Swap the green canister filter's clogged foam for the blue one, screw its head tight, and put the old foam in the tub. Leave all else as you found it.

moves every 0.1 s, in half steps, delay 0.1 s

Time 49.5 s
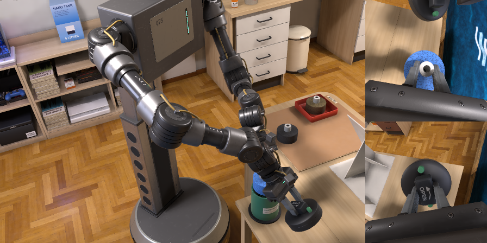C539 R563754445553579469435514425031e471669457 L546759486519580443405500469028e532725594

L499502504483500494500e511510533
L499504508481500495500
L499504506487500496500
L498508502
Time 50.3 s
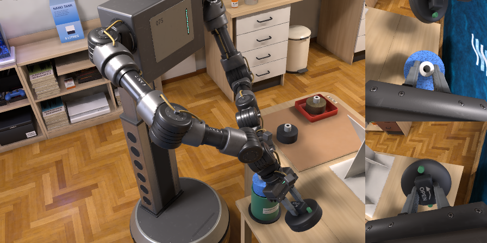C539 R563754445553579469435514425031e471669457 L546762487522572434405500469028e535727601

L498508500
hold
hold
L500498502502500500500
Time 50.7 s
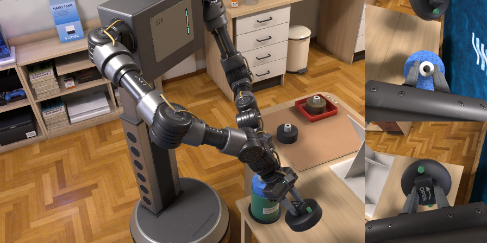C539 R563754445553579469435514425031e471669457 L545763487521573435405500469028e534727601

hold
hold
L502506498507500503500
L501516496511500504500
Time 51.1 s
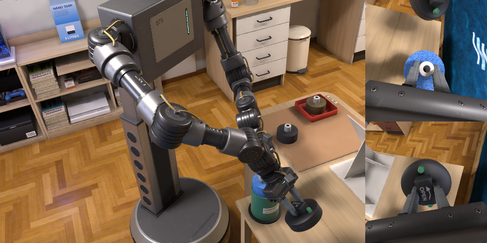C539 R563754445553579469435514425031e471669457 L546763487521573435405500469028e534727600

L501526496513500504500
L501534496513500504500
L502542498
L498546500
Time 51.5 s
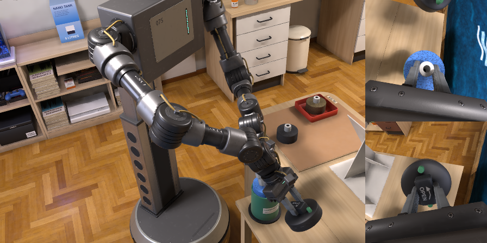C539 R563754445553579469435514425031e471669457 L546769486519580442405500469028e533725595

L498540502
L500532502
L500526500e491502495
L500520500
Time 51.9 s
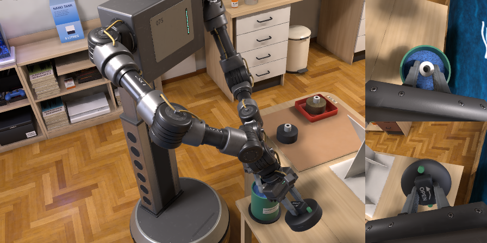C539 R563754445553579469435514425031e471669457 L546778486518580443405500469028e533725594

hold
L500502502
hold
hold
R497498509495488505500 L500502502502500500515
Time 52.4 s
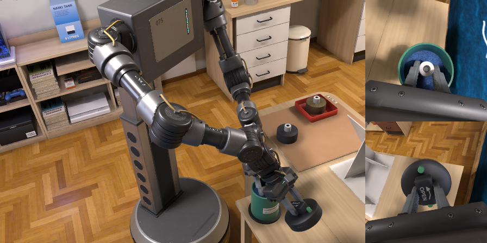C539 R563754445553579469435514425031e471669457 L546780486518580443405500469028e532725594

R493498519490472514500 L498500502502500500514
R490498528485456520500 L497484507
R489498534479446525500 L496466513
R486496539476438528500 L495452523496502499500
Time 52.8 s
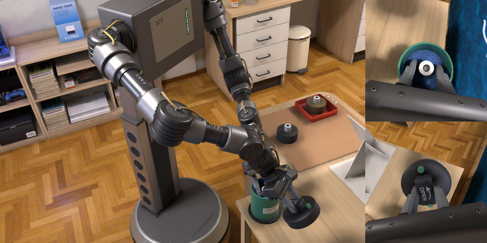C539 R562754448551582473450503414031e472666457 L546779486519580443405500469042e532725594

R484496541476436530500 L493452535490502498500
R482496539476436530500e533456515 L492472554477504493500e511526587
R484498539476436530500 L488498567466508491500e511526616
R484498539476434530500 L487520561460512490500e507520614
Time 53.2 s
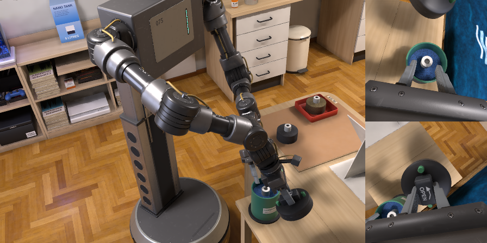C539 R559754456543588481497480402031e478657459 L544771494519575436404500471042e534729607

R484496541478434528500e525480519 L489532546458512488500
R483496537481434525500e518492513 L494542527460510490500
R481498535483432525500e514494512 L496546511464508491500
R483498535487430522500e514490512 L494540503473506492500
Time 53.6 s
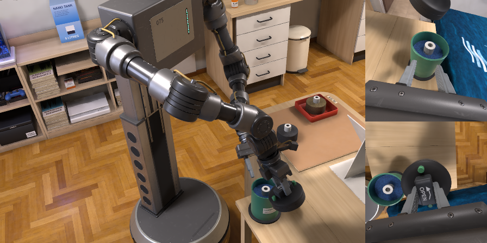C539 R555753465532593485549470418031e484652463 L543777504518551416402499478042e534732626

R484498539489428520500e512490510 L498528502481504495500
R484496541493428519500 L498514502490502498500
R484496541495428519500 L498504502
R484496539495428519500
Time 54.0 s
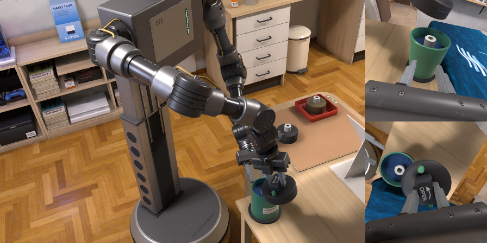C539 R551753473523597493588476459031e487650466 L542783504517537409402500482042e531733626

R483496537495428519500
R483496537497426519500
R483498537496428517500
R485504535496434517500
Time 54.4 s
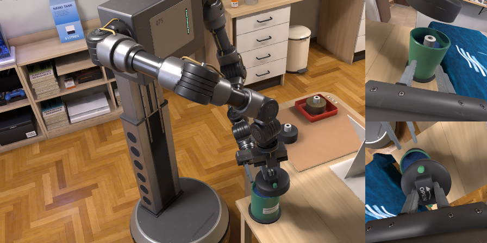C539 R548753481511599499598489514031e493645472 L542783504517537409402500482042e531733626

R486514528496440515500
R490524518498458510500
R495530507501478504500e516516524 Le500500502
R498520502500492502500
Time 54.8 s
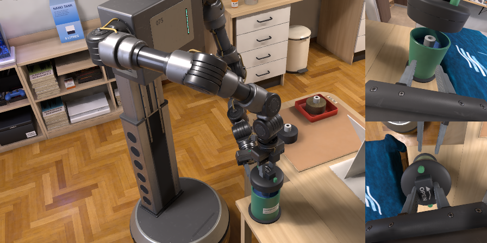C539 R545756487501600500584500554031e498644480 L542783504517537409402500482042e531733626

hold
hold
hold
R500500500 L500500500500500500540
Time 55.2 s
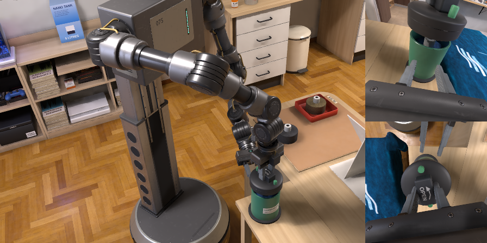C539 R545759488500600500582500557031e500645482 L542783504517537409402500482042e531733626

R500504498 L500500498500500500540
R500506498 L501500496500500500540
R500506500 L501502496500500500540
R500504500 L500502498500500500540
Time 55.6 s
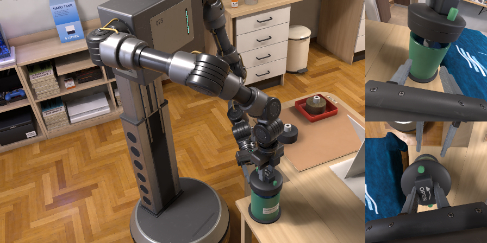C539 R545760487500600500582500557031e500646482 L542783504517537409402500482069e531733626

R500502500 L499502496500500500526
R500502500 L503510479
R500504500 L507522463e505494449
R500504500 L507528452e508488432
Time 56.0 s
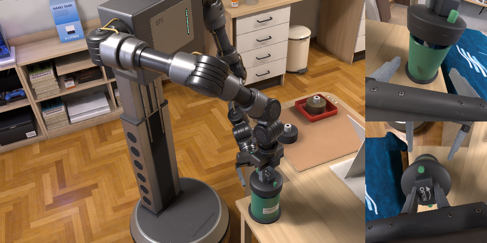C539 R545761487500600500582500557031e500647482 L543785502517537409402500482109e530733623

R500504500 L511528450
R500504500 L511522450
L507518454
R498502500 L506516461
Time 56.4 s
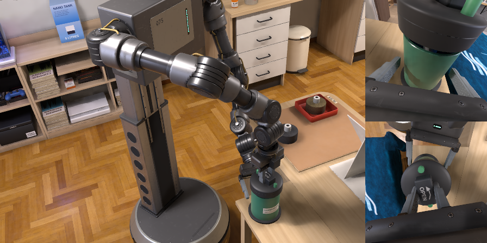C539 R545763487500600500582500557031e500649482 L545791491517537409402500482109e530730607

R500502500 L505514469
L503508481
hold
hold
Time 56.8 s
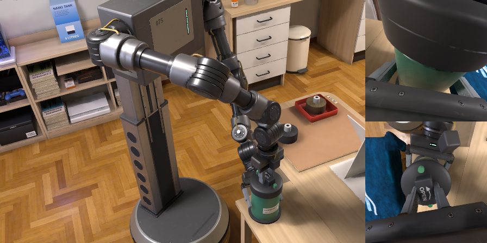C539 R545763487500600500582500557031e500649483 L546793484517537409402500482109e527727596

hold
hold
L500500500500500500480
hold
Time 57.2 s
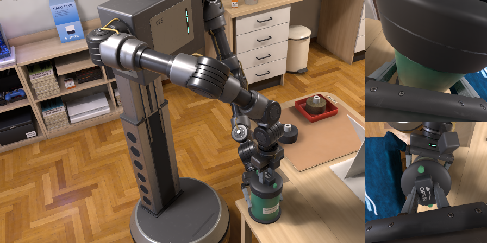C539 R545763487500600500582500557031e500649483 L546793484517537409402500482109e527727596

hold
hold
hold
hold
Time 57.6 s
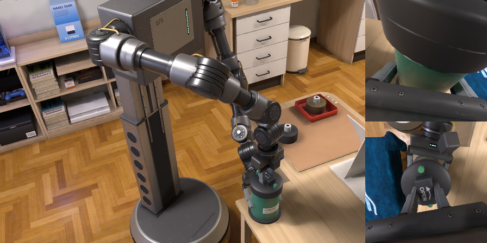C539 R545763487500600500582500557031e500649483 L546794484517537409402500482103e527727596

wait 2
R498502502
R498506502
R500508500
R500508500
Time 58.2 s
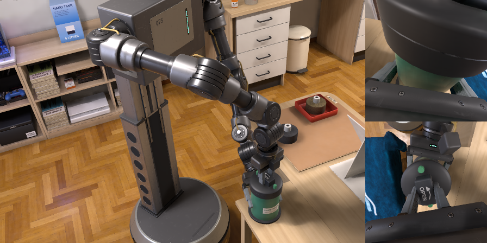C539 R545764487500600500582500557031e500650483 L546794484517537409402500482103e527727596

R498506502
hold
hold
R498498502
R498494502
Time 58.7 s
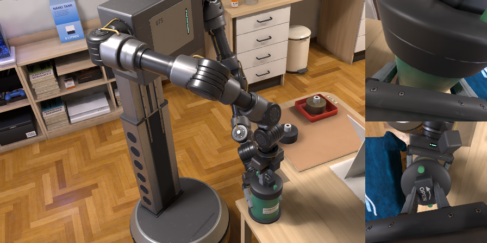C539 R545765487500600500582500557031e500651483 L546794484517537409402500482103e527727596

hold
R498496502
R498502502
R498506500
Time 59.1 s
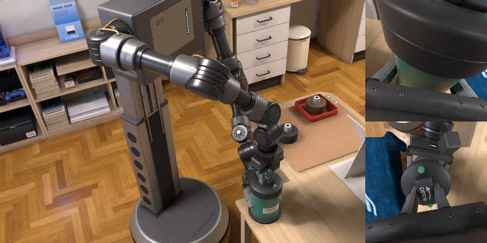C539 R545764488500600500582500557031e500650483 L546794484517537409402500482103e527727596

hold
hold
hold
R500504502
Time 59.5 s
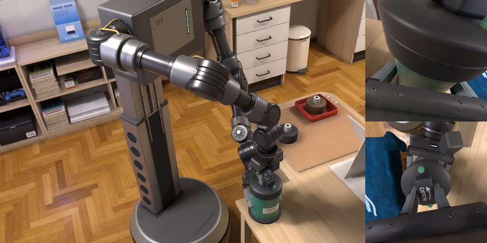C539 R545766488500600500582500557031e500651483 L546794484517537409402500482103e527727596

R500508502
R498510500
R500506500502506498500
R500502500502532498500
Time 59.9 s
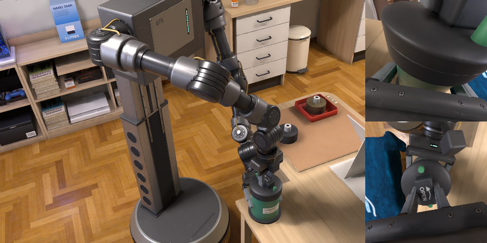C539 R545768488500600500582500557032e500653483 L546794484517537409402500482103e527727596

R500500502500562500500
R500500502500588500500
R498500502500602498500
R498500500500608498500e483536480
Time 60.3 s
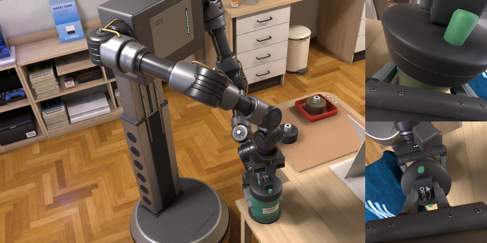C539 R545768488500600500600500508031e499656482 L546794484517537409402500482103e528727596

R498500500500610500500
R498500500502610500500
R498500502500610498500
R498500502500608498500
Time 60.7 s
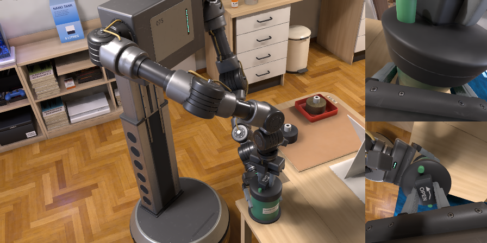C539 R545768487500600500573500432031e495663479 L546794484517537409402500482103e528727596

R498500500502608498500
R500500500502610500500
R500500502500610500500
R498500502500610500500e492520499
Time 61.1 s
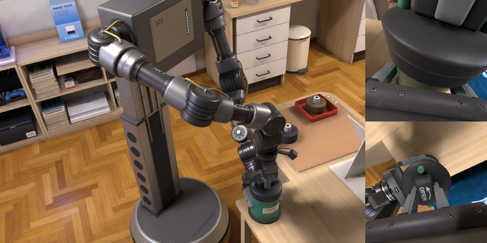C539 R545768487499600500499500400031e493669478 L546794484517537409402500482103e528727596

R498500502500610498500
R498500500500610498500
R498500500500610500500
R498500500500610500500
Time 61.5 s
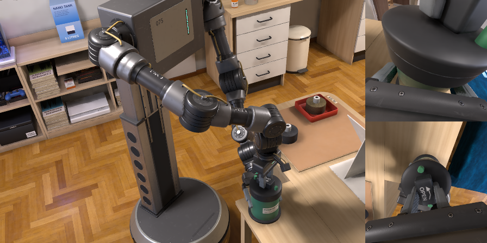C539 R545768487500600500425500434031e491674478 L546794484517537409402500482103e527727596

R498500502500608500500
R498500502500610500500
R498500502500610500500
R498500502500610500500
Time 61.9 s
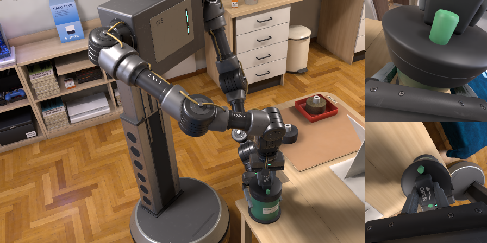C539 R545768487500600500401500511031e489679479 L546794484517537409402500482103e528727596

R498500502500610500500e497510505
R498500500500610500500e502500502
R498500502500610500500
R498500502500608500500e500504502
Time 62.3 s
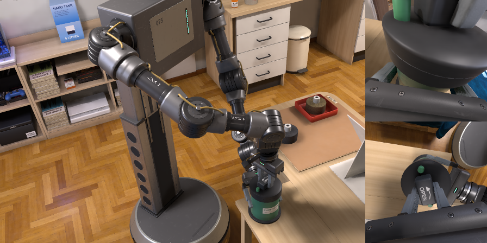C539 R545768487500600500441500581031e488681480 L546794484517537409402500482103e527727596

R498500502500610500500
R498500502500608500500e502502502
R498500502500608500500
R498500502500608500500
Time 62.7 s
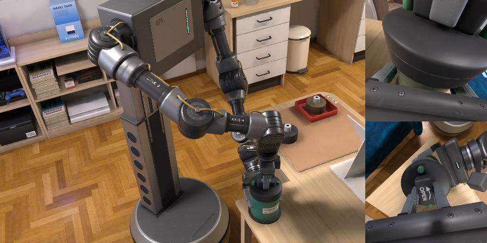C539 R545769488500600500520500598031e488682480 L546794484517537409402500482103e527727596

R498500502500608500500
R498500500500594500500
R498500500500576500500
R498500502500544500500
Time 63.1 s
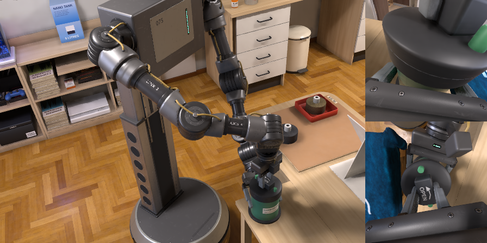C539 R545769487500600500582500558031e487686481 L546794484517537409402500482103e528727596

R498500502500516500500
hold
hold
R498500500500498500540
R498500500500496500540
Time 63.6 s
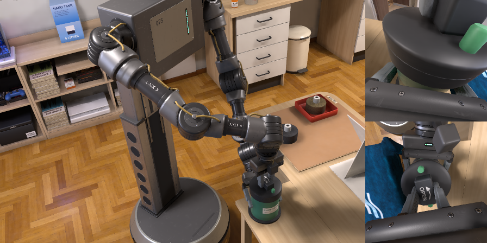C539 R545769488500600500589500546031e487687482 L546794484517537409402500482103e527727596

R498500500500490500540
R498500502500478500540
R502498502500454500540
R502498502500434500540e511474492
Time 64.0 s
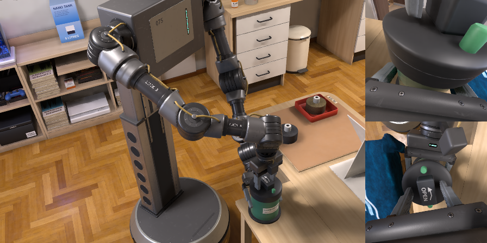C539 R544769488500600500583500556067e486687481 L546794484517537409402500482103e527727596

R502498502500412500530e514458486
R500500500500398500500
R500500498500392500500
R500500498500390500500
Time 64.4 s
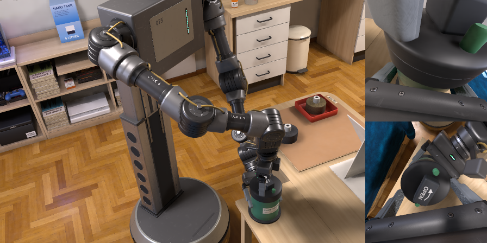C539 R545769488500600500527500596104e489680479 L546794484517537409402500482103e527727596

R500498500500390500500e512474496
R500498502498390500500
R500500502498392500500
R500500502500392500500
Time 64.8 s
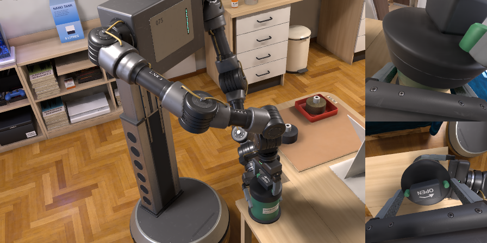C539 R545769488500600500447500585104e490675478 L546794484517537409402500482103e527727596

R500500500500390500500
R500498500500390500500
R500498500500390500500
R500500500500392500500
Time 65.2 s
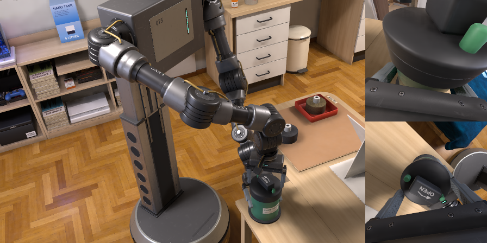C539 R545769488500600500402500518104e492671478 L546794484517537409402500482103e527727596

R500500500500406500500
R500500500500424500500
R500500500500458500500
R500498502500486500500
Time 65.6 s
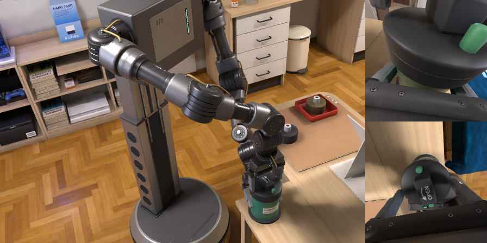C539 R545769488500600500411500455104e494667479 L546794484517537409402500482103e527727596

hold
R498500500
R498500500500502500460
R500500500500500500460
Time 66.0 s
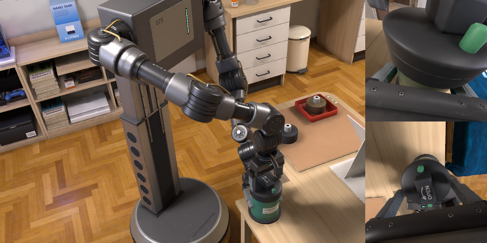C539 R545769488500600500412500453104e494666479 L546794484517537409402500482103e527727596

R500500500500500500460
R500500500500500500460
R498500500500500500460
R498500500500500500460
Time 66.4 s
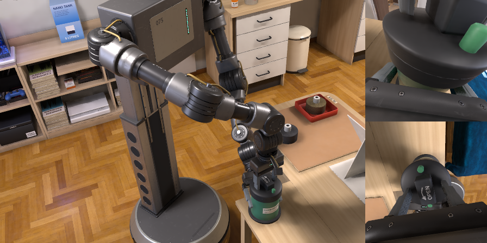C539 R545769488500600500412500453063e494666479 L546794484517537409402500482103e527727596

R500500500500500500464
hold
hold
hold
R498500500498506500500
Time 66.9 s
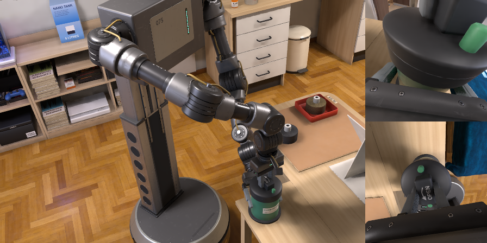C539 R545769488500600500412500453031e494666479 L546794484517537409402500482103e527727596

R498500500500536500500
R498500500500572500500
R498500500500594500500
R498500500500606500500
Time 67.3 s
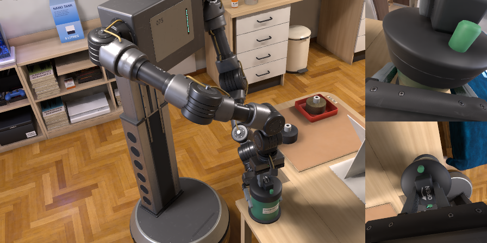C539 R545769488500600500402500478031e493668478 L546794484517537409402500482103e527727596

R498500500500610500500e492520499
R498500500500610500500
R498500500500612500500
R498500500500610500500
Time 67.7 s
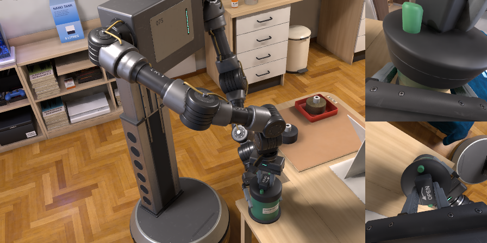C539 R545769488500600500417500556031e491673478 L546794484517537409402500482103e527727596

R498500500500612500500
R498500500500612500500
R498500500500610500500
R498500500500608500500
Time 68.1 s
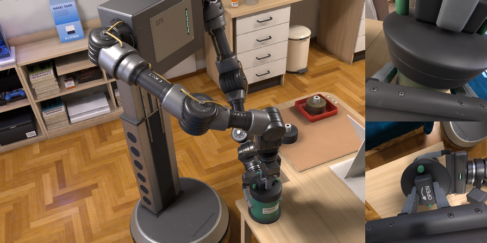C539 R545769488500600500487500599031e490678479 L546794484517537409402500482103e527727596

R498500500500604500500e492514501
R496500503500600500500
R496500503500582500500
R498500502500566500500
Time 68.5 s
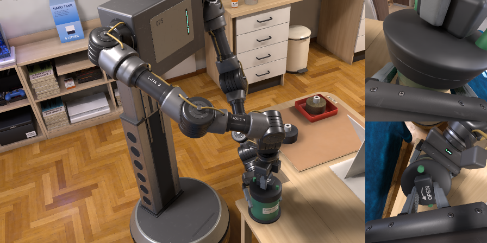C539 R545769487500600500561500580031e489682480 L546794484517537409402500482103e528728596

R498500502500552500500
R498500502500542500500
R500500502500526500500
R500500502
